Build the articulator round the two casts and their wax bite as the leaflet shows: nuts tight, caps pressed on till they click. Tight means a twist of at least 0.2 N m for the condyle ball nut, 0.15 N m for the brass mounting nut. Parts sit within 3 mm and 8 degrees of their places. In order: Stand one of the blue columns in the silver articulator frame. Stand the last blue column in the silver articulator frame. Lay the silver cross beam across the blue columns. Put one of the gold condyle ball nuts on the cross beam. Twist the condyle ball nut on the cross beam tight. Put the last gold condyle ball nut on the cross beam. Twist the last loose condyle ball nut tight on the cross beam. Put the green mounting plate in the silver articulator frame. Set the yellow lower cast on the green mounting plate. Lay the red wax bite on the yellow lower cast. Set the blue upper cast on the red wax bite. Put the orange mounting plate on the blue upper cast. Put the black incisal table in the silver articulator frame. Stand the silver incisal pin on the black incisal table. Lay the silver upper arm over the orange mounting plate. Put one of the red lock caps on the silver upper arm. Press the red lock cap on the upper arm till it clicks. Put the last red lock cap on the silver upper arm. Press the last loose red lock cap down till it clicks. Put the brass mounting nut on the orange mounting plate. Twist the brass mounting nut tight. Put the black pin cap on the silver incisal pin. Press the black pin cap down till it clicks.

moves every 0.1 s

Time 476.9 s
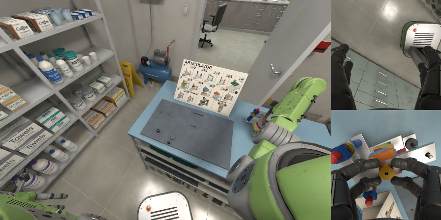C551 R645647347499600500440500420016t518484630i518516631m482516630r482484631e591598295 L376654252500600500599500517126t518574647i518426647m482426647r482574647e445619233 E490550

R499499498500444499500
R499499498500445499500
R499499499500445500500
R500498499500445500500e500497500
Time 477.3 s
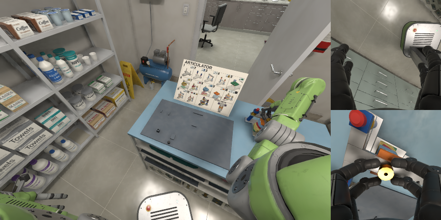C551 R645647347500600500519500402016t518484630i518516631m482516630r482484631e590595294 L376654252500600500599500517126t518574647i518426647m482426647r482574647e445619233 E490550

R500498499501445500500
R499499499501444500500e500499500
R499499499500446500500e500500500
R499499498500455500500
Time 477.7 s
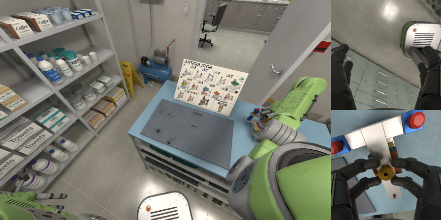C551 R645646347500600500584500446016t518484630i518516631m482516630r482484631e590594294 L376653252500600500599500517126t518574647i518426647m482426647r482574647e445618233 E490550

R499498499500466500500
R499499499500481500500
hold
hold
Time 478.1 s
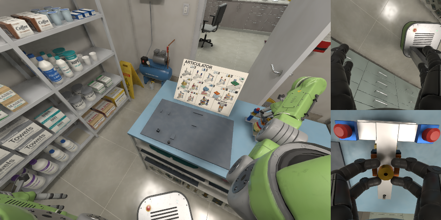C551 R645646347500600500595500467016t518484630i518516631m482516630r482484631e590592294 L376653252500600500599500517126t518574647i518426647m482426647r482574647e445618233 E490550

hold
Rt500506500i500495500m500495500r500505500
hold
Ri500495500m500495500r500505500
Rt500503500i500495500m500495500r500505500
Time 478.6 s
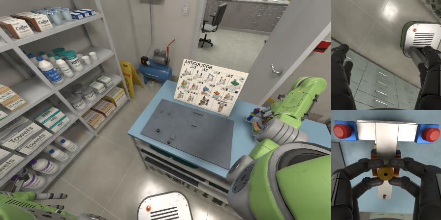C551 R645646347500600500594500467006t519490630i518512631m482511631r482488631e590592294 L376653252500600500599500517126t518574647i518426647m482426647r482574647e445618233 E490550

Rt500503500i500495500m500495500r500505500
Ri500495500m500495500r500505500
Rt500503500i500495500m500501500r500503500
Rt500504500r500500499
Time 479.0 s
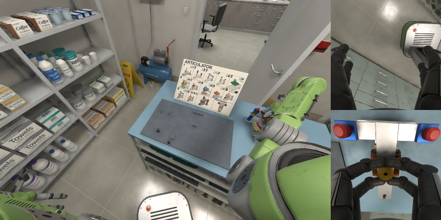C551 R645646347500600500594500467000t519493631i518507632m482509631r482492631e590592294 L376653252500600500599500517126t518574647i518426647m482426647r482574647e445618233 E490550

Rt500500499i500497498m500497498r500503498
Rt500501498i500495496m500493497r500506496
Rt500502497i500494495m500492496r500507496
Rt500502498m500494497
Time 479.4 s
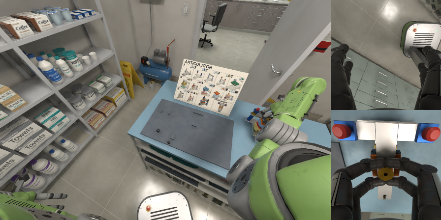C551 R645646347500600500594500467000t519493629i518506630m482506630r482493630e590592294 L376653252500600500599500517126t518574647i518426647m482426647r482574647e445618233 E490550

Rt500503499
Rm500495498
hold
R499497499
hold
Ri500494497r500506497
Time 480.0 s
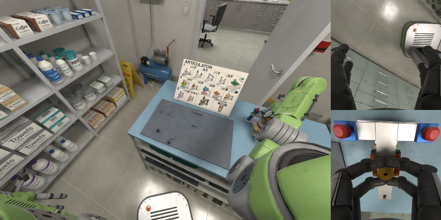C551 R645646347500600500594500467000t519493630i518506630m482506630r482493630e590592294 L376653252500600500599500517126t518574647i518426647m482426647r482574647e445618233 E490550

hold
Rm500495497
R500498498500502500500t500504498i500492496m500493496r500508496
R500499498500513500500t500508495i500487491m500487492r500514491
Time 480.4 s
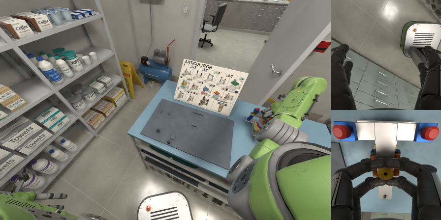C551 R645646347500600500593500464000t519493630i518505630m482505630r482494630e590592294 L376653252500600500599500517126t518574647i518426647m482426647r482574647e445618233 E490550

R499500499500526500500t500512492i500481486m500481487r500520486
R499500499500540500500t500513491i500480485m500480486r500521485
R499500499500550500500t500514490i500478483m500478483r500522483
R499500499500554500500t500516488i500476480m500475480r500525479
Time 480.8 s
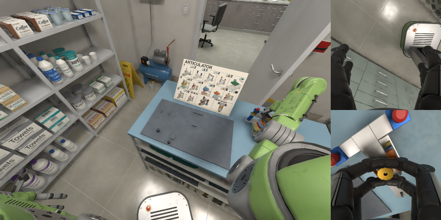C551 R646646347500600500554500416000t519495630i518503630m482504630r482495630e591595295 L376653252500600500599500517126t518574647i518426647m482426647r482574647e445618233 E490550

R499500499500555500500t500517487i500475478m500474478r500526478
R499500499500556500500
R499500498500556500500t500514489i500480483m500478483r500522483
R499500499500555500500t500512491i500482486m500480486r500520486
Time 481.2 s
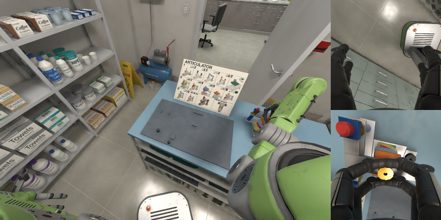C551 R645646347500600501474501403000t519495630i518503630m482504631r482496631e591600295 L376653252500600500599500517126t518574647i518426647m482426647r482574647e445618233 E490550

R500501499500555500500m500481486r500519486
R500500498500556500500
R500500498500556500500t500511492i500484488m500482487r500517487
R500501499499556501500
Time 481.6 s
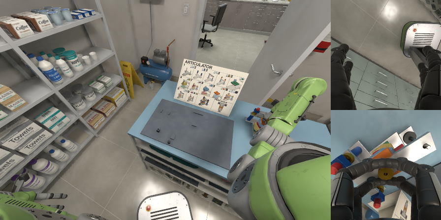C551 R646646347500600501411501455000t519495630i518503630m482505631r482496631e592604296 L376653252500600500599500517126t518574647i518426647m482426647r482574647e445618233 E490550

R500501499500555501500
R500500499500555500500
R499500499500556500500
R499501499500556500500
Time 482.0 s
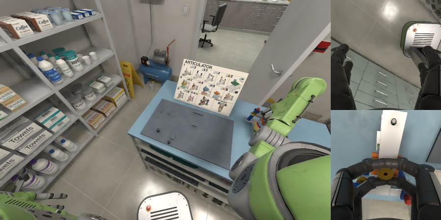C551 R645646347500600500407500535000t519495630i518503630m482505631r482496631e592607296 L376653252500600500599500517126t518574647i518426647m482426647r482574647e445618233 E490550

R500501498500555500500e502502500
R500500498500555501500
R499500498500556501500
R499501499500556500500
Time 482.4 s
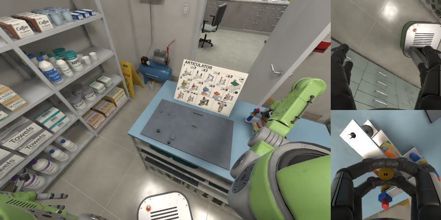C551 R645647347500600500463500593000t519495630i518503630m482505631r482496631e593609297 L376654252500600500599500517126t518574647i518426647m482426647r482574647e445619233 E490550

R500500499500555500500
R499500498500555500500
R499500498500555500500
R500501499500556500500
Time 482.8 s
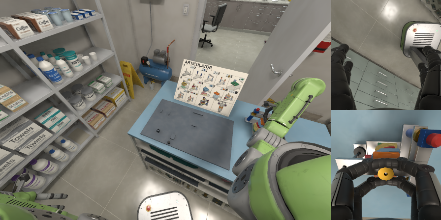C551 R646647347500600500544500590000t519495630i518503630m482505631r482496631e593612297 L376654252500600500599500517126t518574647i518426647m482426647r482574647e445619233 E490550

R500500499500556500500
R499500498500555500500t500518485i500474477m500473476r500527476
R499500499500553500500t500511492i500484488m500483487r500517487
R499500499501545500500t500510493i500485489m500484488r500516488
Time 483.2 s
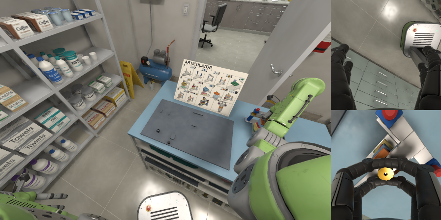C551 R646647347500600500595500531000t519496630i518503631m482505631r482496631e594613298 L376654252500600500599500517126t518574647i518426647m482426647r482574647e445619233 E490550

R499499499501534500500t500517485i500474477m500473476r500526476
R499499499500520500500t500511490i500482485m500481484r500519484
R499499499500505500500t500499497i500499495m500497495r500502495
R499499499500488500500t500490500i500512499m500510499r500489499
